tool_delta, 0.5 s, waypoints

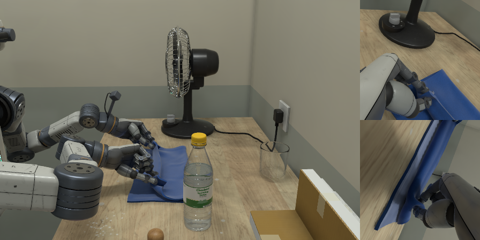R -70 430 769, 83 42 -36, 37 7 93, 0, tips 15 48 123, 16 66 125, 6 45 63, -10 43 56, -22 42 51. L -90 433 1015, 75 59 -30, -31 -8 -95, 2, tips 16 -28 125, 21 -45 124, 6 -45 63, -11 -43 56, -22 -42 51. Camera 1351, 0 33 95, 100 0 0

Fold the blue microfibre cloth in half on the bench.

R510493487500500500500t501507498i501491498m500500500r500500500l501499501 L486507485500500500498t500486497i498509496m500500500r500500500l500500500
